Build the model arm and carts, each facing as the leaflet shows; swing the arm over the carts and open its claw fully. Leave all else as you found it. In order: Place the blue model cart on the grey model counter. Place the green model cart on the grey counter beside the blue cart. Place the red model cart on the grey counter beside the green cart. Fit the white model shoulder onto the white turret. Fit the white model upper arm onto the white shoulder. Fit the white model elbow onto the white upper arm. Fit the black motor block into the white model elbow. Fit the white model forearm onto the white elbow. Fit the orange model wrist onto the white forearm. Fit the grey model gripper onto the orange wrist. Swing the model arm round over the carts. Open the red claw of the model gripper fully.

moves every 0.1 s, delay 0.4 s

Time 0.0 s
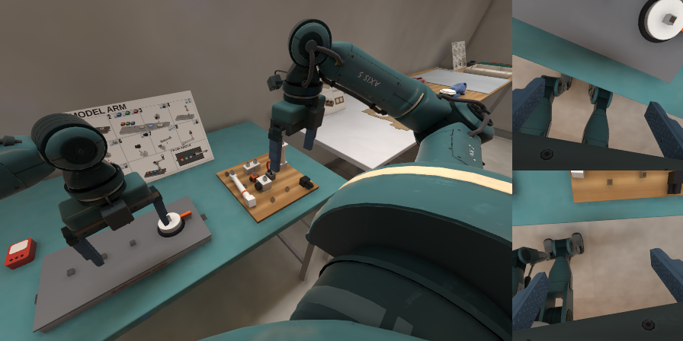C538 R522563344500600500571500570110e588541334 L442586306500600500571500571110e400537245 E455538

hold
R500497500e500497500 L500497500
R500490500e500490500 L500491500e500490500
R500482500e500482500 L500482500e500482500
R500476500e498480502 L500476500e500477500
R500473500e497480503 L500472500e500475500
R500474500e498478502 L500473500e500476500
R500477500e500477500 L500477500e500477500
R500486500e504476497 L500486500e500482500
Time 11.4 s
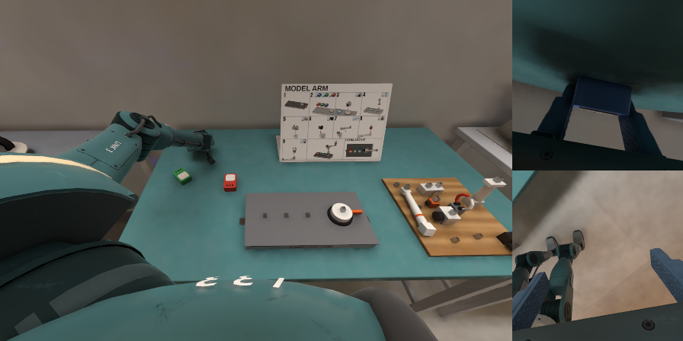C545 R617561242500600500586500449110e625538174 L433638434464557574410500456046e437561337 E531545

L540488463499505499500
L544491459499505499500e491485500
L547495458499505500500
L545496460500505500500
L547496460500505500500
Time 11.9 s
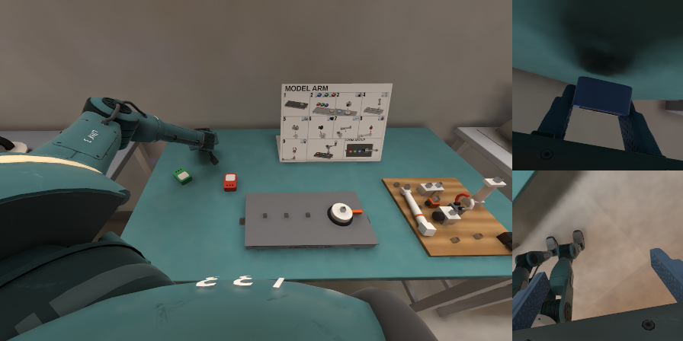C545 R617561242500600500586500449110e625538174 L442631426467558575408500460046e429553336 E531545

L546495460499505500500
L548495460499505500500
L547496460500505500500e519501506
L548497460500505500500e525503507
L547497460500505500500e529504507
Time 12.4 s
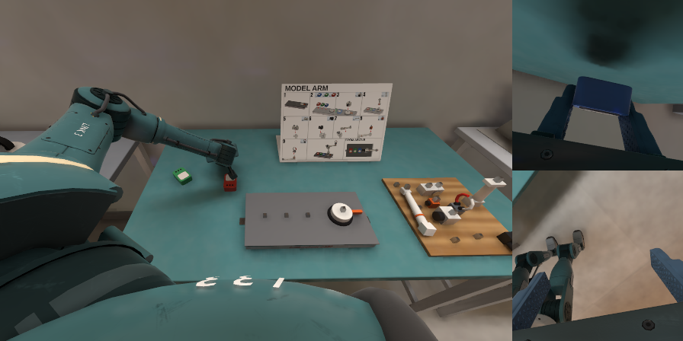C545 R617561242500600500586500449110e625538174 L466628405475558577405500469046e427548336 E531545

L547498458500504500500e532506506
L547498458500504500500e535507505
L546498458500505500500
L547497458500505500500
L545497459500505500500
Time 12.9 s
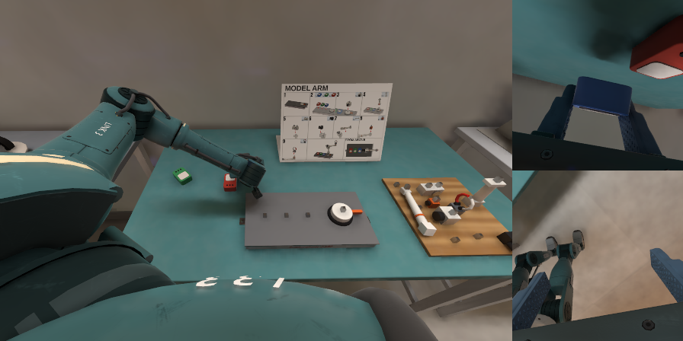C545 R617561242500600500586500449110e625538174 L490626384482559579403500477046e437549339 E531545

L544497459500505500500
L545498458500505500500
L547499457501505500500e548510489
L545500460501505500500
L540501463501505500500
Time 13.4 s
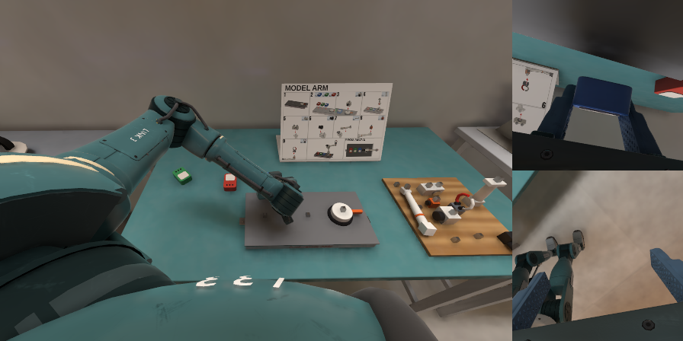C545 R617560242500600500586500449110e625538175 L514624362489559580401500486046e457554341 E531545

L530503472501505500500
L521503481501504500500
L511502491
L504501496500501500500
hold
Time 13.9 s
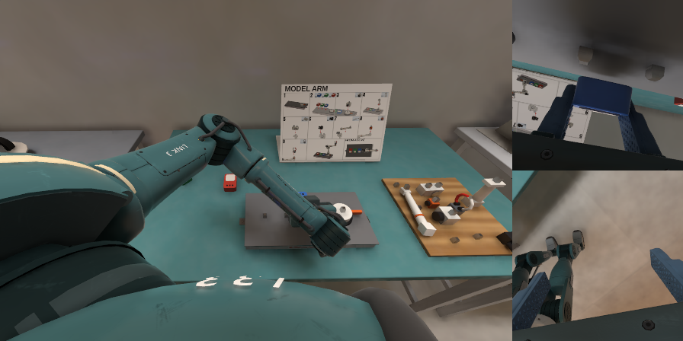C545 R617561242500600500586500449110e624538174 L537625342496557582400500495046e480561335 E531545

L500500500
L500500501
L500502501
L500506501
L501508500
L500508500
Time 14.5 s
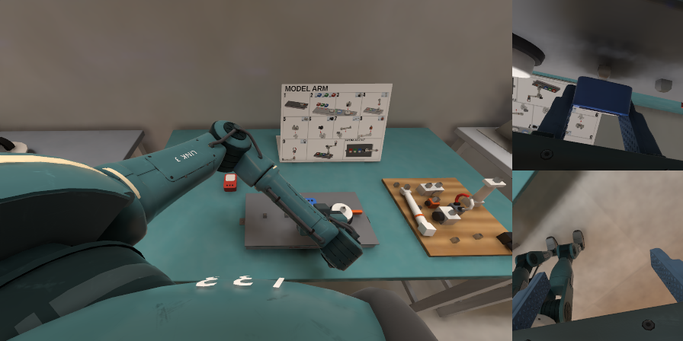C545 R617561242500600500586500449110e624538174 L541626338498557582400500498046e486563332 E531545

L500508500
L499508500
L499509501
L500509502
L500504501
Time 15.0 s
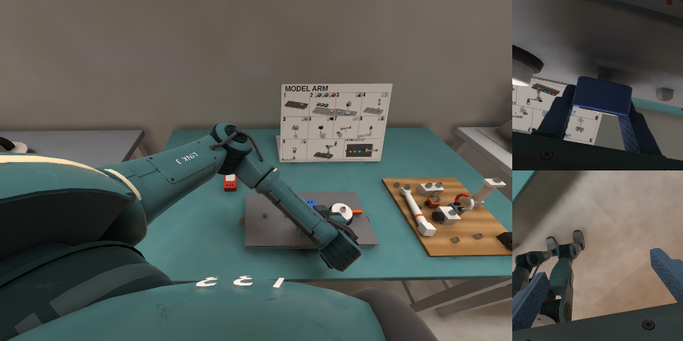C545 R617561242500600500586500449110e624538174 L541628339498557582400500498046e486564331 E531545

hold
hold
L500501501500500500509
L500499501
L500491501
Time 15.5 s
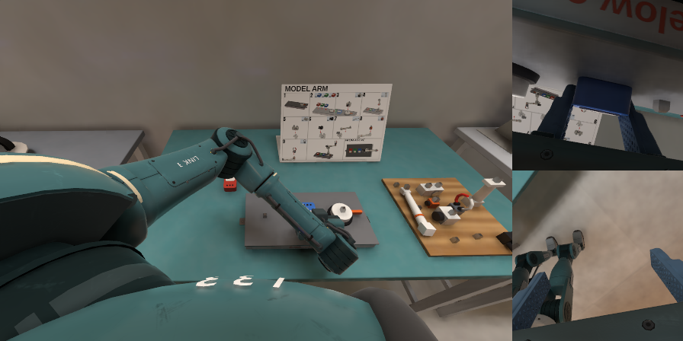C545 R617561242500600500586500449110e625538174 L541631338498557582400500498046e486566331 E531545

L498482500499500499500
L487475504495498497500
L474473509491496495500
L459479517488493493500e446478523
L448488522486492492513e430480520
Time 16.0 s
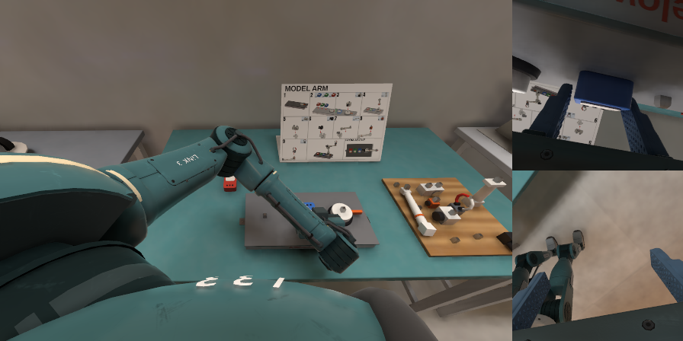C545 R617561242500600500586500449110e624538174 L541629338498557582400500498055e486565331 E531545

L442495526486492492500e422481513
L441498526486492492500
L443501524486491493500
L442502524487491494500
L441503523487491494500
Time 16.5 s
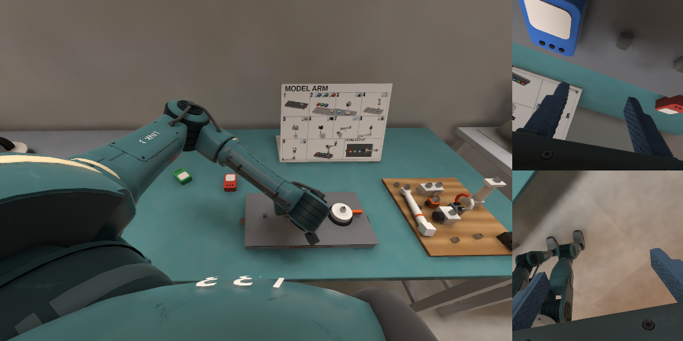C545 R617561242500600500586500449110e624538174 L522619346498572570401510487065e464556340 E531545

L439503524487491494500
L440504525487491495500
L441506526487490496500
L441507525487490496500
L441507524487490497500
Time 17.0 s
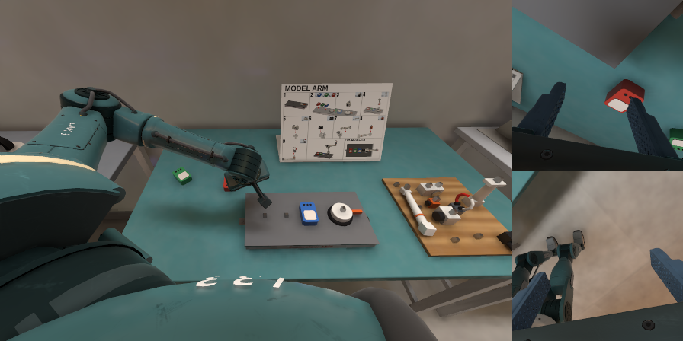C545 R617561242500600500586500449110e625538174 L492619358499586550407517469068e424548335 E531545

L441507522487490497500
L442508521486490497500
L441509520486489498500
L444509520486489498500
L454510517487490499500e505500506
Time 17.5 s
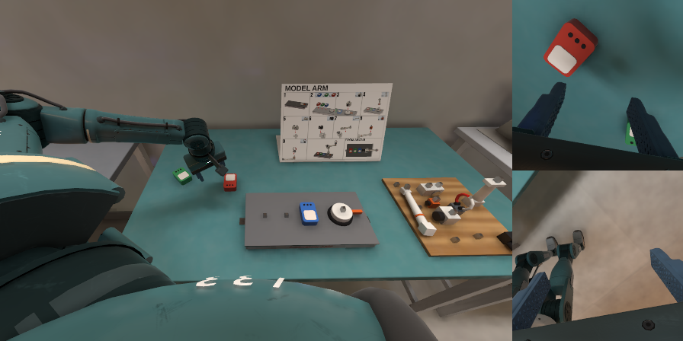C545 R617561242500600500586500449110e625538174 L461622370499596529415514449068e401543321 E531545

L466510514489491499500e510500511
L483506508493495500500
L494503502
hold
hold
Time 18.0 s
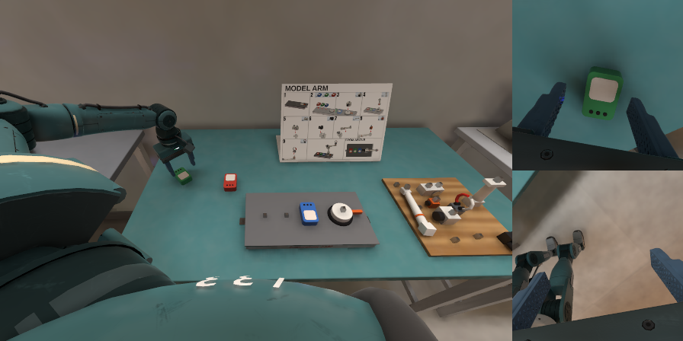C545 R617561242500600500586500449110e625538174 L434627380500600504427503432068e398543317 E531545

L499508500
L499516501
L500522501
L501522500
L500519500
